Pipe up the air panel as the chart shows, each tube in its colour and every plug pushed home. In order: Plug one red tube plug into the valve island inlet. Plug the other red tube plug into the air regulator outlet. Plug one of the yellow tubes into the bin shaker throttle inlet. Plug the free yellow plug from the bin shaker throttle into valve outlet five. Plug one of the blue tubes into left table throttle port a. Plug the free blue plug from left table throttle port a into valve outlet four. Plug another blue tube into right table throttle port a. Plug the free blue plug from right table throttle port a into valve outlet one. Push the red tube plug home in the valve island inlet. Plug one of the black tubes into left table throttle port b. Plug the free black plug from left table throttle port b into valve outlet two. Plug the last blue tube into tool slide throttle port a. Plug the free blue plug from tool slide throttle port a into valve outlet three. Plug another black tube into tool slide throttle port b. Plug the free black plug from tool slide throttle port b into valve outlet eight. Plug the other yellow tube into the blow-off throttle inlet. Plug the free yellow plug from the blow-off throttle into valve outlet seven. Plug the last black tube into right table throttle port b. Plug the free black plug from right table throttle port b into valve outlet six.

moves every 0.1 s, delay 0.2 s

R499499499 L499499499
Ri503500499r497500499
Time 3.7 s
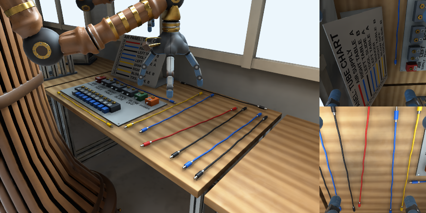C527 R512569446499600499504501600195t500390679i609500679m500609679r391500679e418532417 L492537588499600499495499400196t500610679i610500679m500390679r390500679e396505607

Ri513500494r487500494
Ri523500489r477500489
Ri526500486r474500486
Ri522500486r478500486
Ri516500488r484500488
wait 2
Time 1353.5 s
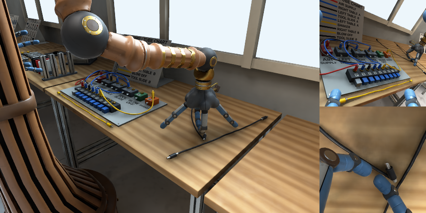C527 R542619444500600500507500400012t500484663i644500660m500516663r353500657e459519390 L337564543598498518504405468196t500610679i610500679m500391679r391500679e287495455

R499499502500483500500
R500499501500482500500
R499499502501482500500
R500499501500483500500
R499499501500483500500
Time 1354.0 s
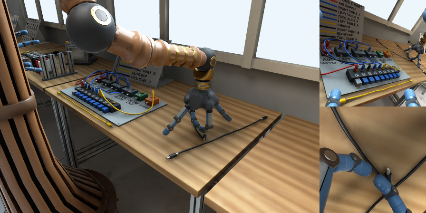C527 R542619445500600500541500409012t500484663i644500660m500516663r354500657e464515385 L337564543598498518504405468196t500610679i610500679m500391679r391500679e287495455

R500499501500483500500
R500499502500482500500e513489494
R500499502500482501500
R499500502500483501500
R499500501501483500500
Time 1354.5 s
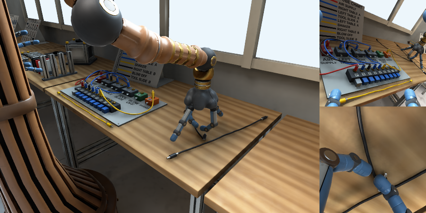C527 R542619445500600500569500427012t500484663i644500660m500516663r354500657e469510382 L337564543598498518504405468196t500610679i610500679m500391679r391500679e287495455

R499499501501483500500
R499499501500482500500
R500499502500482500500e513489496
R500499502500483500500
R500500501500483500500
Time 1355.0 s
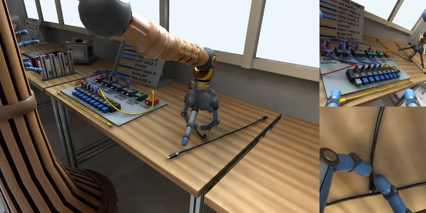C527 R542619445500600501589500454012t500484663i644500660m500516663r354500657e474505379 L337564543598498518504405468196t500610679i610500679m500391679r391500679e287495455

R499500501500482500500
R499499501500482500500
R499499502500483500500
R500499501500483500500
R499499501500483500500
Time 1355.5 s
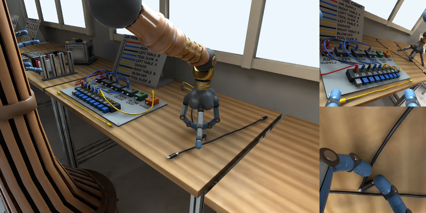C527 R542619445500600500599500487012t500484663i644500660m500516663r354500657e480500378 L337564543598498518504405468196t500610679i610500679m500391679r391500679e287495455

R499499501500487500500
R500499501500491500500e502499501
hold
R499499501500499500500
hold
